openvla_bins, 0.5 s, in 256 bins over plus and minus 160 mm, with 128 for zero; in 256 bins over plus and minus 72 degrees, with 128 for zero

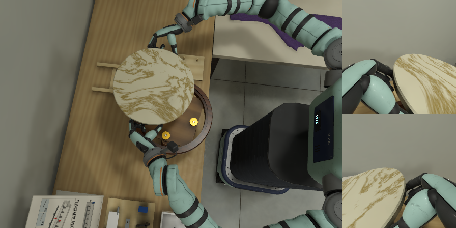R -36 -181 799, -18 96 23, -98 -19 4, 52, tips 13 -7 103, 13 79 106, 6 37 62. L -76 16 747, 16 -72 67, 98 19 -3, 52, tips 13 7 102, 13 -78 106, 5 -36 63. Base. Camera 1841, 2 -25 -97

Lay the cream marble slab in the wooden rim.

128 128 128 128 128 128 161 128 128 128 128 128 128 128 128 128 128 128 128 128 128 128 156 128 128 128 127 127 128 128 128 128 117 126 131
